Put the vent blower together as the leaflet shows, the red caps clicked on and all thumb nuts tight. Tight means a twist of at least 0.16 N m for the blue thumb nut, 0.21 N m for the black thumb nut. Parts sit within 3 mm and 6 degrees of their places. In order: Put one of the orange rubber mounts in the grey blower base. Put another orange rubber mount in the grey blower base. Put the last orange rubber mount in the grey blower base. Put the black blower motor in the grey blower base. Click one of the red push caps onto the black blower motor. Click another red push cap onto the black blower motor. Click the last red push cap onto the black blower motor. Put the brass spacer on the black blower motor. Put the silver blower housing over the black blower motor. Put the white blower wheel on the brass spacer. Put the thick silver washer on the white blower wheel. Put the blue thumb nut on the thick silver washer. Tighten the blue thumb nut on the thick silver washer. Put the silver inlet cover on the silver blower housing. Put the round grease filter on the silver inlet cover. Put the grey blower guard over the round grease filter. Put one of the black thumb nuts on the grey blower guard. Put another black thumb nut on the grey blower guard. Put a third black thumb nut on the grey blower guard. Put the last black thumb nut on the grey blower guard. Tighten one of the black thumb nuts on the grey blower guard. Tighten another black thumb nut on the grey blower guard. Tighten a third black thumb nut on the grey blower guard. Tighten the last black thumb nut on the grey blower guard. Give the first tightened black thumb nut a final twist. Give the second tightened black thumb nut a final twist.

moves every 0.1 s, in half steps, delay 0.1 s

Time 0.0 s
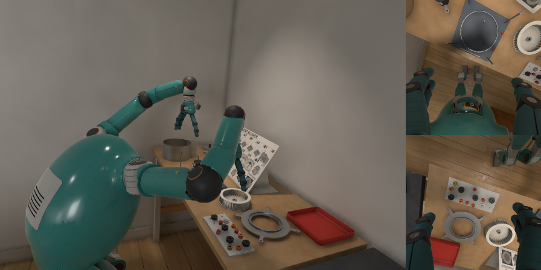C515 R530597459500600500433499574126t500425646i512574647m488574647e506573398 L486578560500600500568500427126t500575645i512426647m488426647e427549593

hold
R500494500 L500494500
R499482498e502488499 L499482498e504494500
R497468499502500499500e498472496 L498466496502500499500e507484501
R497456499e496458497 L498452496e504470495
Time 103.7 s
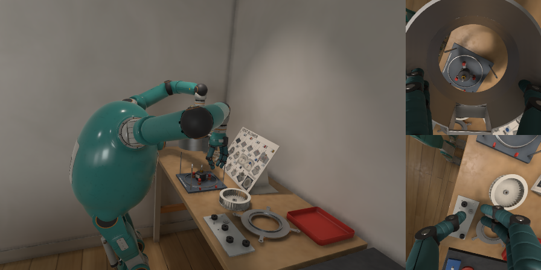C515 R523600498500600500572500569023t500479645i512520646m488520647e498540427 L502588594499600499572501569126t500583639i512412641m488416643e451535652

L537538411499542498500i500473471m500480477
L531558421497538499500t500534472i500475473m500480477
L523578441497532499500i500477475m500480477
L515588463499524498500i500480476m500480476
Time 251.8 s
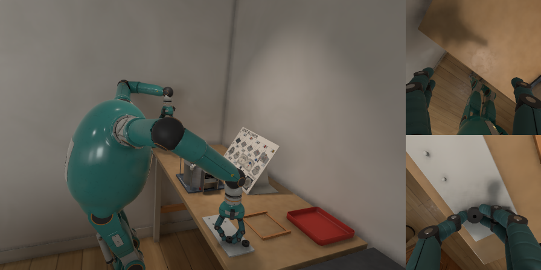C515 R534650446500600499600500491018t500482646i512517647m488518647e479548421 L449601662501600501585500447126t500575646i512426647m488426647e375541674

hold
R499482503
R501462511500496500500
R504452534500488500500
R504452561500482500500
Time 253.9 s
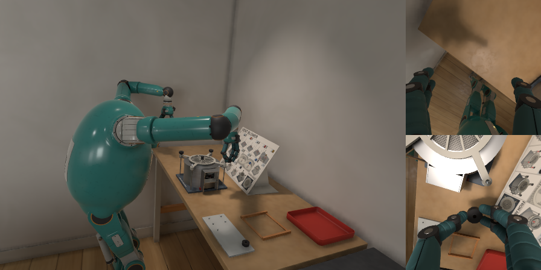C515 R543608548500600499571501570018t500482646i512517647m488518647e519553478 L449601662501600501585500447126t500575646i512426647m488426647e375541674

R504506552501482497500t500512495i500491497m500489496
R501516529500490500500
R501514511
L500500500
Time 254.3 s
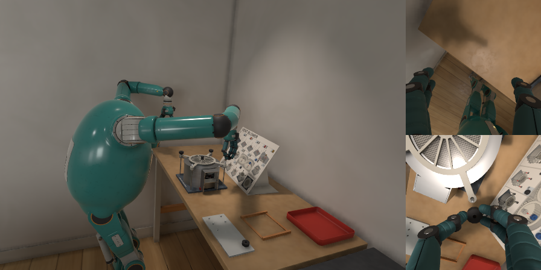C515 R543610556500600499565501576018t500482645i512517647m488518647e520554485 L449601662501600501585500447126t500575646i512426647m488426647e375541674

R500500500
hold
R498500501
R491502505t500513495i500490497m500488496
R482506509
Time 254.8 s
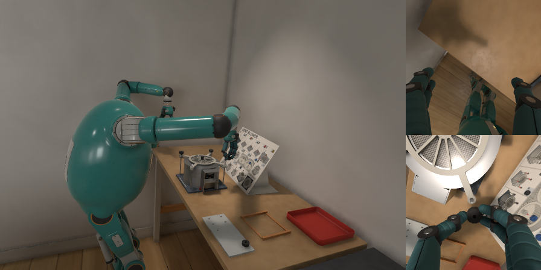C515 R543611557501600499565500576018t500482645i512517647m488518647e520554486 L449601662501600501585500447126t500575646i512426647m488426647e375541674

R482510509t500514495
R486514507502500499500i500489496
R493514504t500514494
R498512501t500515494m500487495
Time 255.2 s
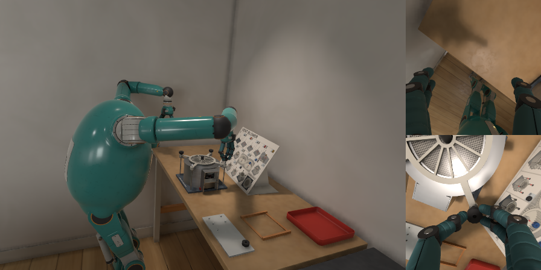C515 R539613558501600500565499576018t500482645i512517647m488518647e520556486 L449601662501600501585500447126t500575646i512426647m488426647e375541674

R500516500
R500520500
R500514500
hold
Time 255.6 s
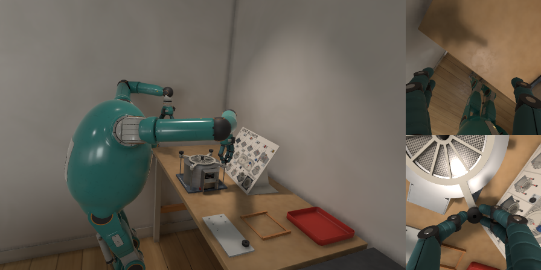C515 R540617558501600500565500576018t500482645i512517646m488518647e520557486 L449601662501600501585500447126t500575646i512426647m488426647e375541674

hold
Rt500512496i500491497m500490497
Rt500504499i500497499m500497499
Rt500499500i500501500m500501500
Rt500498500i500502500m500502500
Rt500497500i500503500m500503500
Rt500496500i500504500m500504500
Rt500495500i500505500m500505500
hold
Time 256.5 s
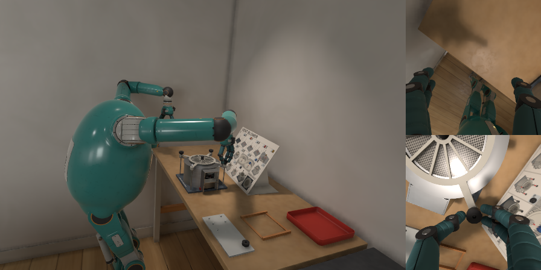C515 R539616558501600500565499576027t500477646i512521647m488522647e520557486 L449601662501600501585500447126t500575646i512426647m488426647e375541674

Rm500502500
hold
R500496500
R499478498
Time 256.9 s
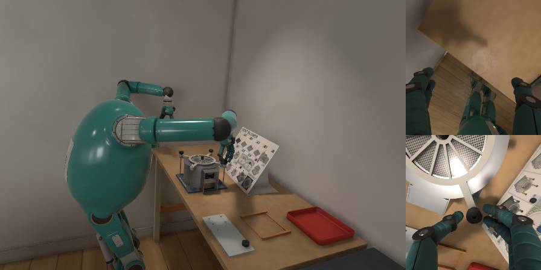C515 R539616558501600500565499576033t500474646i512524647m488525647e520557486 L449601662501600501585500447126t500575646i512426647m488426647e375541674

R500458496500498500500
R502452481500490500500
R504458460498478501500
R506472429498464501500e489482436
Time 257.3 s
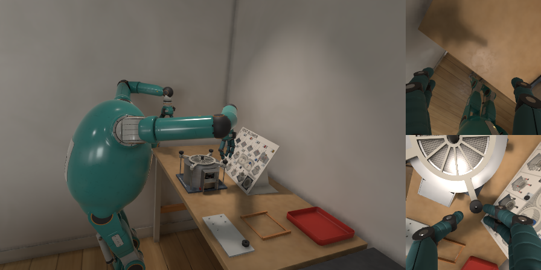C515 R540607554501600499558500581033t500474646i512524647m488525647e520553482 L449601662501600501585500447126t500575646i512426647m488426647e375541674

R510488402499454498500e481488411
R510504384499450498500e474498397
R510512380500450500500e467502396
R512524379498452501500e460504401
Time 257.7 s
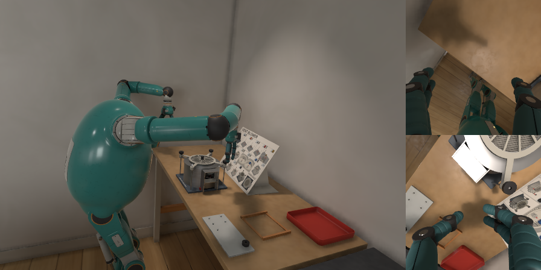C515 R542607530501600500525500597033t500474646i512524647m488525647e514552460 L449601662501600501585500447126t500575646i512426647m488426647e375541674

R512524379498452501500
R510530380498452501500
R511536382497454499500
R514536383497454499500
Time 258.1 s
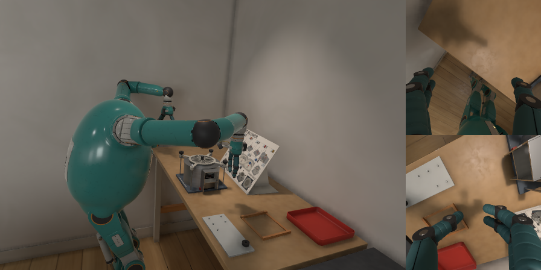C515 R544613503501600500489500599033t500474646i512524647m488525647e503552441 L449601662501600501585500447126t500575646i512426647m488426647e375541674

R512538384498454501500
R510540384500454500500
R512542384499454498500
R512544384497454499500
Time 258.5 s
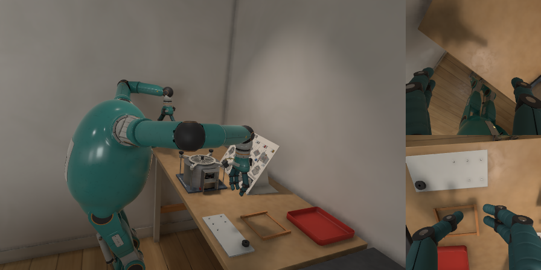C515 R546621481500600500460500592033t500474646i512524647m488525647e494551431 L449601662501600501585500447126t500575646i512426647m488426647e375541674

R511546386497452499500
R510550389497452499500
R509550396497454499500
R509548412499458498500
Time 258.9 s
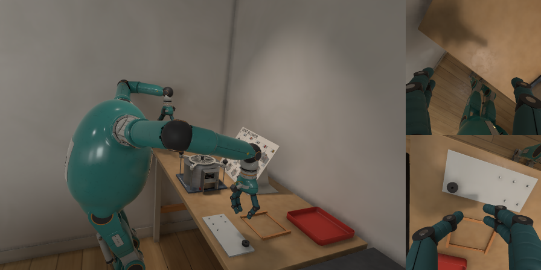C515 R549633453500600499428501569033t500474646i512524647m488525647e484550424 L449601662501600501585500447126t500575646i512426647m488426647e375541674

R508544433499464498500
R507538456497476499500
R502532479498486501500
R500520491500494500500
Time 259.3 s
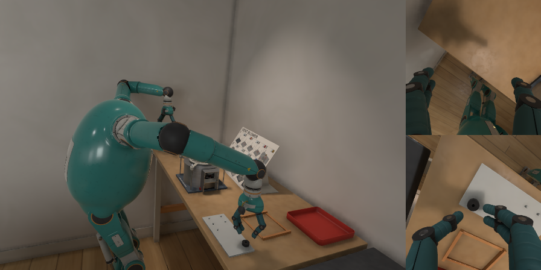C515 R550641442500600499416501554033t500474646i512524647m488525647e484552423 L449601662501600501585500447126t500575646i512426647m488426647e375541674

hold
hold
hold
R501516502500480500500e507500505
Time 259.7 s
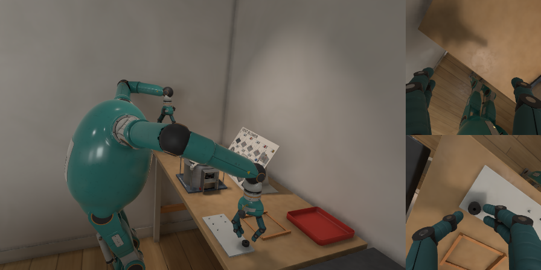C515 R549642442500600499415501553033t500474646i512524647m488525647e484552423 L449601662501600501585500447126t500575646i512426647m488426647e375541674

R502532504500462500500
R502534504500472500500
R500530500t500505500i500496500m500495500
R499518498t500506500i500495500m500494500
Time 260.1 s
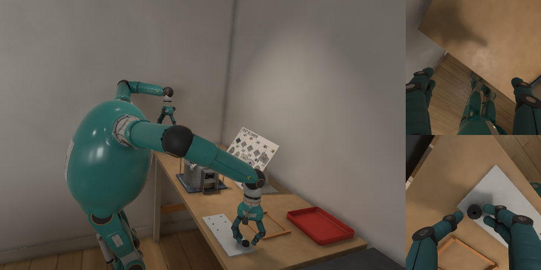C515 R550649442500600499407500537031t500475646i512523647m488524647e486555424 L449601662501600501585500447126t500575646i512426647m488426647e375541674

R500506500t500506500i500495500m500494500
Rt500506500i500495500m500494500
Rt500506500i500495500m500494500
Rt500502499i500499500m500498499
Rt500507497i500495498m500495498
